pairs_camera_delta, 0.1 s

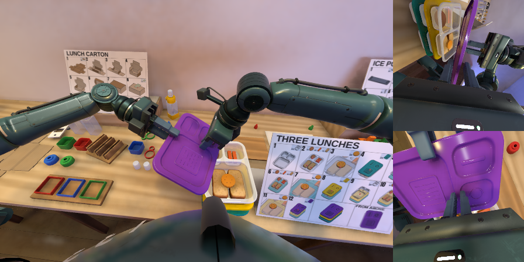R 25 38 442, -42 54 73, 32 -66 68, 10. L -67 14 422, 86 50 9, 40 -55 -73, 26. Base. Head 6 45. Camera 576, 0 -71 -70

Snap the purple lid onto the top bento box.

R: position x=+0 y=+0 z=+0 grip=-9 | L: position x=-26 y=-14 z=-4 rotation rx=+0.5 ry=-0.9 rz=+0.9 | base forward=+0 left=+0 turn_left=+0.0
